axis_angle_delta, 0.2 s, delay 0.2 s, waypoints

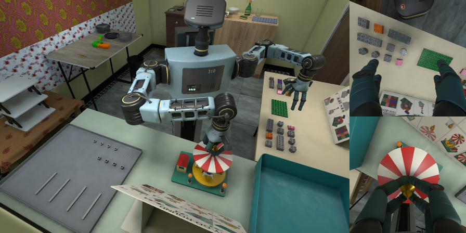R 430 -24 981, 0 0 -100, 4 -100 0, 0, tips 20 -5 130, 19 7 130, -19 5 130, -19 -4 129. L 167 503 958, -1 0 -100, -98 22 1, 112, tips 19 66 131, 19 -66 131, -19 -66 131, -19 66 131. Base. Camera 838 -254 1575, -72 12 -69, 16 99 1

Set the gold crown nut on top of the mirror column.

right position: 0.0 0.0 0.0; rotation: -0.01 0.01 1.00 6.6; gripper: 0.4; thumb: -0.1 -1.0 0.1; index: 0.0 0.7 0.1; middle: 0.0 0.9 0.1; ring: 0.0 -1.0 0.1
left position: 0.0 0.0 0.0; rotation: 0.05 0.10 -0.99 0.2; thumb: 0.0 0.0 -0.1; index: 0.0 0.0 0.0; middle: 0.0 0.0 0.0; ring: 0.0 0.0 0.0
base: 0.0 0.0 0.0
